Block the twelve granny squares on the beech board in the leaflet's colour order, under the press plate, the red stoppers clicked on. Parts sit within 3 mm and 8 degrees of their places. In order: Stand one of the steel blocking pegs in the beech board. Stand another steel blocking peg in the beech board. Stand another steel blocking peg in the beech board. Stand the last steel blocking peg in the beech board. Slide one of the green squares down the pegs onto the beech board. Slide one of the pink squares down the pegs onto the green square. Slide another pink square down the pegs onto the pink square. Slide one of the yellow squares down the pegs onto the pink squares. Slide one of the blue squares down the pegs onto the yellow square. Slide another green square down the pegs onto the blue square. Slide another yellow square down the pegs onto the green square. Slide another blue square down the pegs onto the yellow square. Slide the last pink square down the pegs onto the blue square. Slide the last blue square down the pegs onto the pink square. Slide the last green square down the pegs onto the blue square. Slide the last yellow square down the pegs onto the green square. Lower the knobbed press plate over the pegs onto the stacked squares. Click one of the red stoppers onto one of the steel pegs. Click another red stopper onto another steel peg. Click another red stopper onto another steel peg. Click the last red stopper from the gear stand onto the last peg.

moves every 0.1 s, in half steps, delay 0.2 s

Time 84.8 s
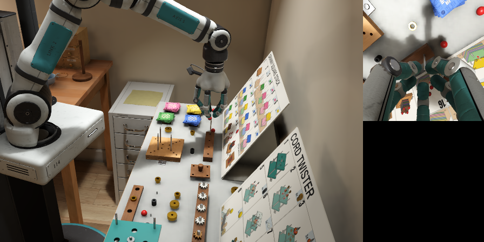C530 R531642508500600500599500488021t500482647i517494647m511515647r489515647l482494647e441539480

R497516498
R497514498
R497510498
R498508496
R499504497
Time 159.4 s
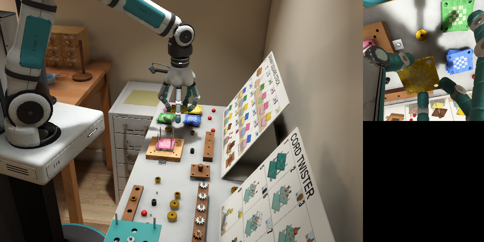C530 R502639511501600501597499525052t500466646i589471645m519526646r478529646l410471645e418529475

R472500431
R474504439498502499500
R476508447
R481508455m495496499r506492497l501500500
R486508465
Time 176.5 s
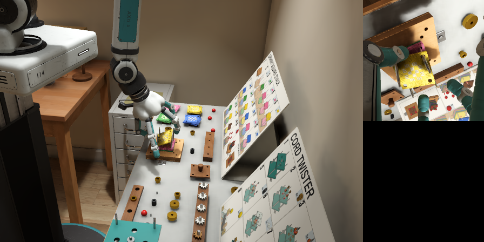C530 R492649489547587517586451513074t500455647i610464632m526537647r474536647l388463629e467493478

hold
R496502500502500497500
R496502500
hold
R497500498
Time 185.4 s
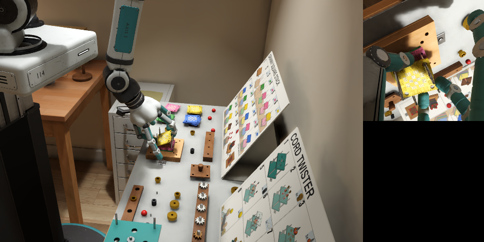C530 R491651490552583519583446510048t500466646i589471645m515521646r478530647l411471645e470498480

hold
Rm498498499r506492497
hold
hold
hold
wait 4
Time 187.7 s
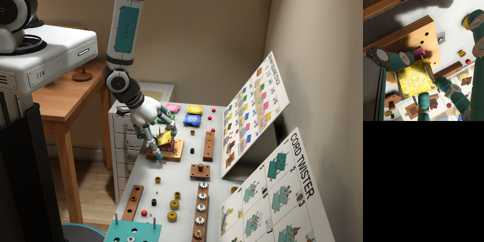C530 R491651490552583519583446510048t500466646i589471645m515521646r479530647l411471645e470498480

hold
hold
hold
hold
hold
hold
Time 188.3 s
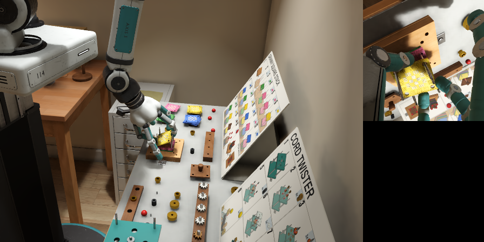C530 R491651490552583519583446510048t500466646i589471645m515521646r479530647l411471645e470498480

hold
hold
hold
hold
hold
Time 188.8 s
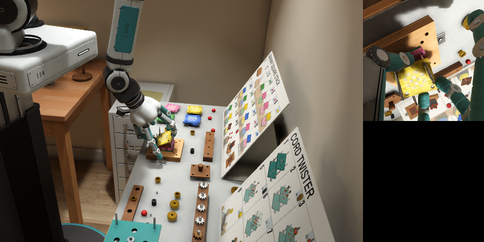C530 R491651490552583519583446510048t500466646i589471645m515521646r479530647l411471645e470498480

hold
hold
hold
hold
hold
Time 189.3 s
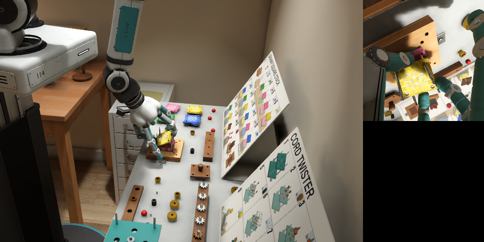C530 R491651490552583519583446510048t500466646i589471645m515521646r479530647l411471645e470498480

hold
Rm498499500r505491496
hold
hold
Rr504492497
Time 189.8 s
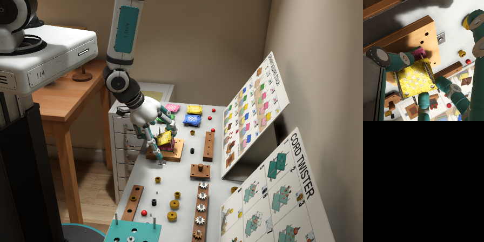C530 R491651490552583519583446510048t500466646i589471645m515521647r479530646l411471645e470498480

hold
hold
hold
hold
hold
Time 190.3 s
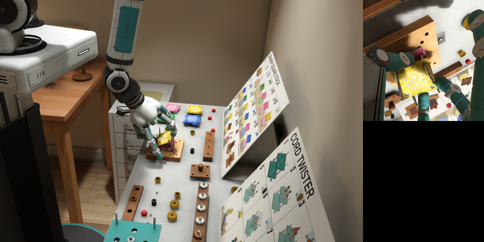C530 R491651490552583519583446510048t500466646i589471645m515521647r479530646l411471645e470498480

hold
hold
hold
hold
R498498499497500501500
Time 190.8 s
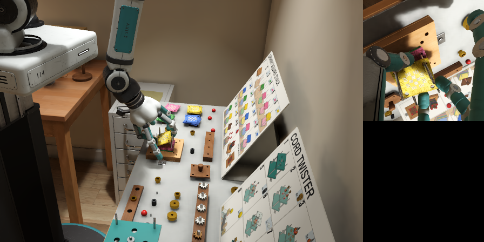C530 R491651490552583519583446510048t500466646i589471645m515521647r479530646l411471645e470498480

R497496501496502502500
R497494501494502501500
hold
R498494499494500501500
R500494500
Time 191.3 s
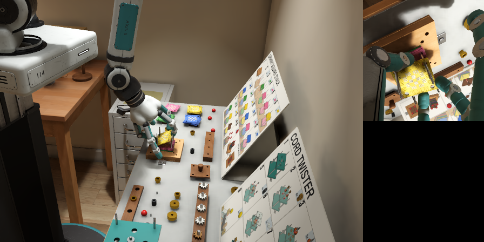C530 R491651490551584516584447512048t500466646i589471645m515521647r479530646l411471645e469497482

R499494502494502501500
R499496502494502501500
R497496501496500502500
R498494499496500502500
R498494499
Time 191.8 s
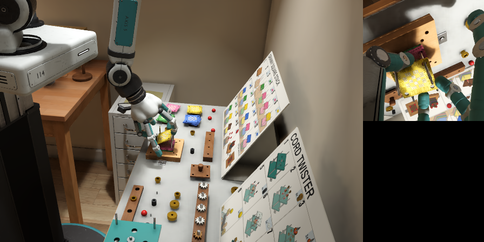C530 R491650490550586511585449514048t500466646i589471645m515521647r479530646l411471645e466494484

R497494501497500501500
R498492499
R498492499497500501500
R498492499
R500492500497500501500
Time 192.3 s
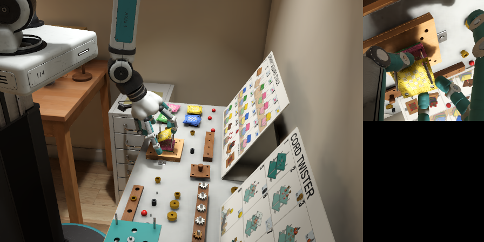C530 R491649490549587509586450515048t500466646i589471645m515521647r479530646l411471645e464492485

R498490499
R497490501497500501500m498498498
R498494499498500503500
R500496500500500504500
R501494498500500507500
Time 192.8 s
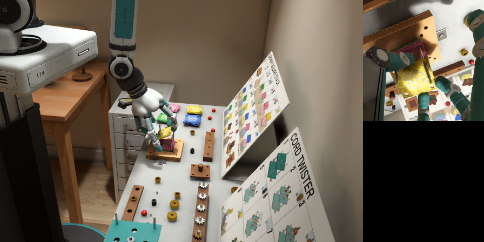C530 R491647490548588507586452516048t500466646i589471645m515521646r479530646l411471645e463490486

R501494498500498507500
R500496500500498507500
R500496500500500507500
R500494500499500509500
R501494498499500509500
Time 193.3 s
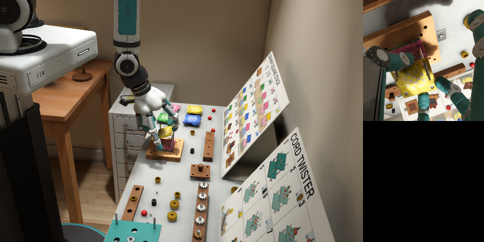C530 R492646490541591508589458517048t500466646i589471645m515520646r479530646l411471645e460488484

R501496498500498507500
R501496498500498507500
hold
hold
hold
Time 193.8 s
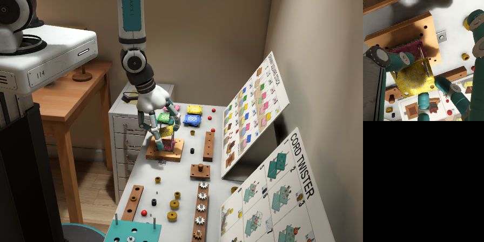C530 R493645490535593508592464518048t500466646i589471645m515520646r479530646l411471645e459486482

hold
R498500499501500503500m498499500r504491497
R500500500500500504500
R503498499499498506500
R500498500499498506500
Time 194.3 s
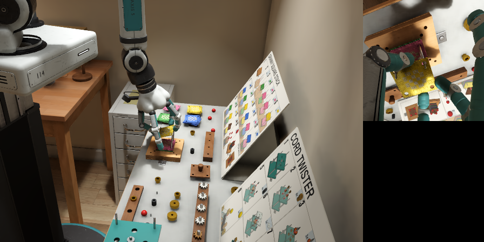C530 R493646490533594507592466518048t500466646i589471645m515521646r478529646l411471645e459486482

R500498500500500507500
R500498500500500507500
R501498498499498506500
R501498498499498506500
R498498499499500506500
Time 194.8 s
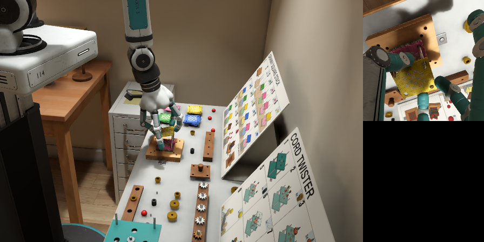C530 R493646491528596507594471519048t500466647i589471645m514521646r478529646l411471645e459485482

R498498499499500506500
R500500500499500506500
R500500500500500504500
R498500499500500504500
R499500497499500506500
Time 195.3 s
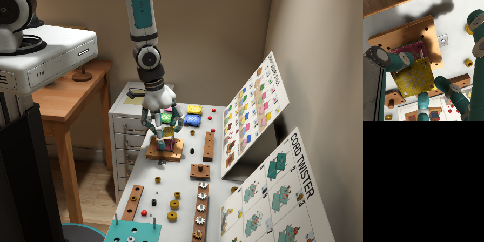C530 R494646491522597506595477520048t500466647i589471645m514521646r478529646l411471645e459485482

R498498499499500506500
R500498500497500505500
R498498499497500505500
R498500499499500506500
R500500500499500506500
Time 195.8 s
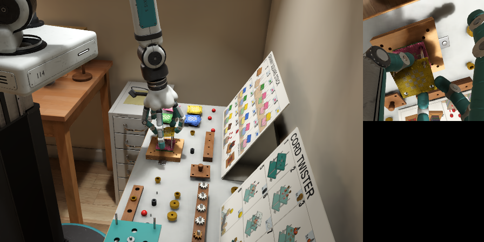C530 R494646491516599504597483520048t500466647i589471645m514520646r478529646l411471645e459486482

R500498500500500507500
R499498497500500507500
R499500497500500507500
R499500497500500507500
R498498499500500507500
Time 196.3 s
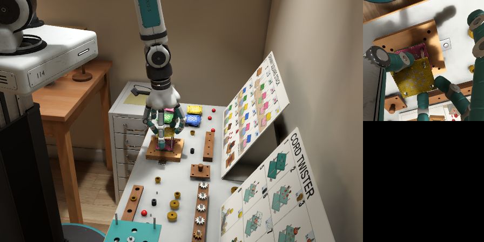C530 R494647491510599503597490520048t500466647i589471645m514520646r478529646l411471645e460486482

R498498499
hold
hold
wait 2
R496500500500498500500
Rr505493498
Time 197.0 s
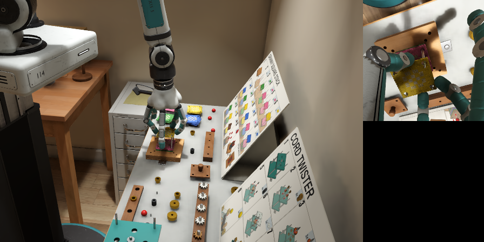C530 R494647491506600503598493520048t500466647i589471645m514520646r478529646l411471645e460487482

R496498500500498500500
R494498499
R494498499500498500500
R497498501502498501500
R500500500
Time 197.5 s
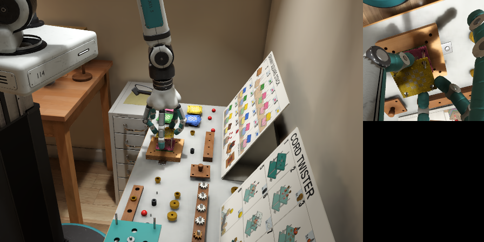C530 R493647491506600503597493522048t500466646i589471645m514520646r478530646l411471645e460487482

R499500497502500504500
R498500499504500505500
R498502499
R497502498501500503500
R497502498502500504500
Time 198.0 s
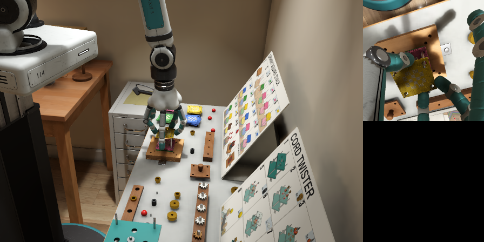C530 R493647491503600505597496522048t500466646i589471645m514520646r478530646l411471645e461487481

R498502499502500504500
R499502497
R499500497501500503500
R498502499502500504500
R498502499
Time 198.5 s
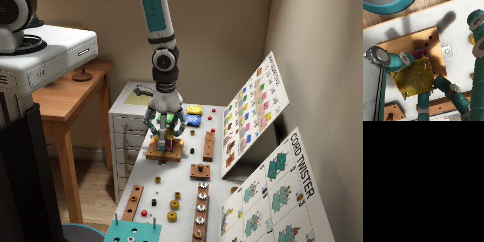C530 R493648491500600506597498522048t500466646i589471645m514520646r478530646l411471645e462489480

R498506499502500501500
R498508499
R497510498
R498510499499500502500
R498508499
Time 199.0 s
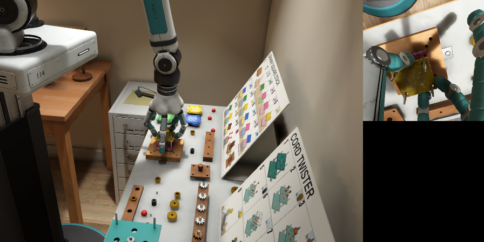C530 R493650491498600508597500522048t500466646i589471645m514520646r478530646l411471645e464490480

R498508499
R498510499
R498510499502500501500
R497510501
R497510501
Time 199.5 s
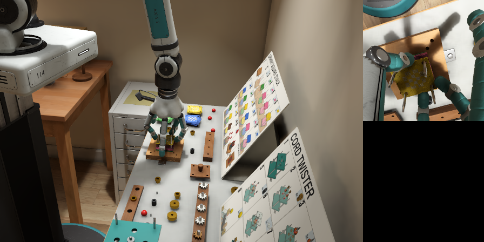C530 R493653491497600507597501522048t500466646i589471645m514520646r478529646l411471645e466493480

R496506500
R497502498
R497502498
hold
R498500499
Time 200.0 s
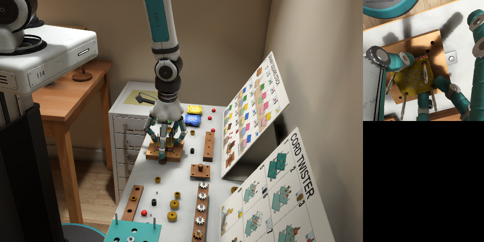C530 R493656491497600508597501522047t500466646i589471645m514520646r478529646l411471645e468495480

hold
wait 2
Rt500505498m499499499r503493498
Rt500502499r501497499
Rt500499500m500501500r500501500
Rr500501500
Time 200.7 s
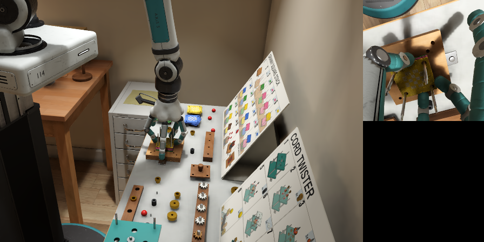C530 R493656491497600508597501522048t500466646i589471645m514520646r478529646l411471645e468495480

Rt500499500m501501500r500501500
Rt500499500m501502500r499501500
Rt500497500m502503500r498502500
Rt500494500i507498497m505507500r496505500l493498497
Rt500493500i515495491m508510500r496506500l485495491
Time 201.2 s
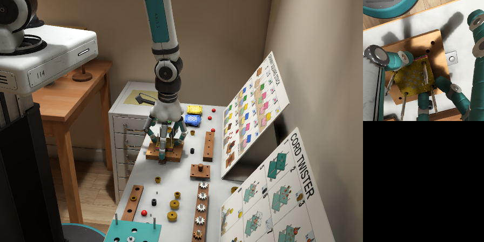C530 R493656491497600508597501522052t500463647i589471645m516522646r477532647l411471645e468495480

Rt500496500i516495491m508511500r497504500l484495490
Ri514496490r499501500l487496491
Ri511497491r501499500l490497492
Ri505498495r502498500l492498494
Rl495498495
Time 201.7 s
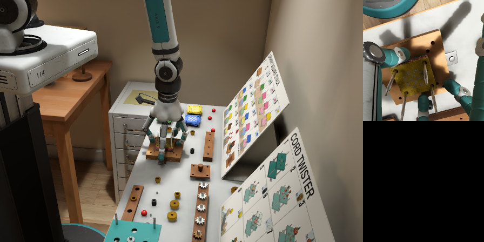C530 R493656491497600508597501522070t500457647i607465635m524534646r473536647l393465634e468495480

Rl497499497
hold
hold
R498484499
R498470499
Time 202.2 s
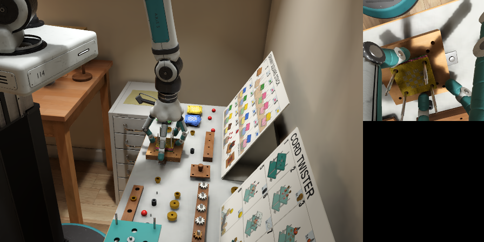C530 R493656491497600508597501522069t500457647i606465635m525535646r475535647l388464629e468495480

R496460500
R496454500
R498446499495500497500
R499446497490498496500
R498454499489498495500
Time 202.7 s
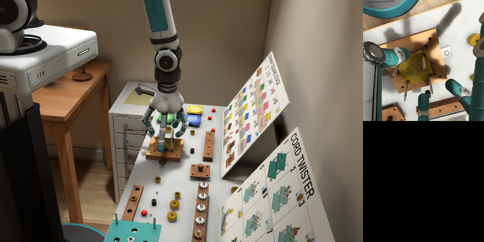C530 R493647491497600507598501522069t500457647i606465635m525535646r475534647l388464629e463489480

R497466501492500495500
R498482499
hold
hold
hold
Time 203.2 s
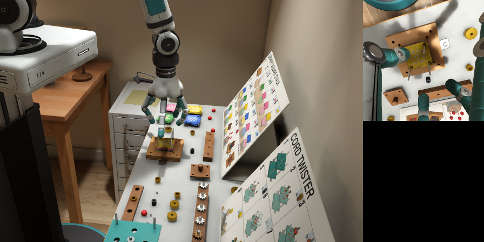C530 R493638491501600501597499523069t500457647i606465635m525535646r475534647l387464629e454481481

R497498501
hold
hold
R497496498
Re491504499
Re487508499
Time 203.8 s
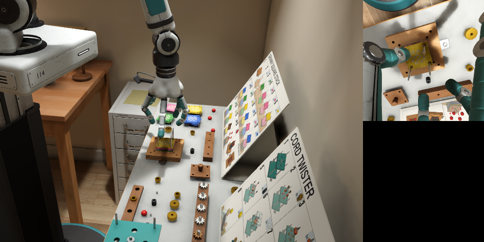C530 R493638491501600501597499523069t500457647i606465635m525535646r475534647l387464629e454481481

Re485508498
Re483508497
Re480510497
Re479512496
Re477514495
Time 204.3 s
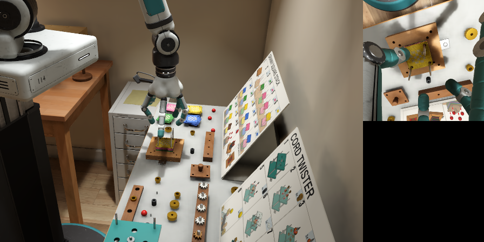C530 R493638491501600501597499523069t500457647i606465635m525535646r475534647l387464629e450483480

Re473516495
Re471518494
Re471518494
R498496499e471520494
Re469522493
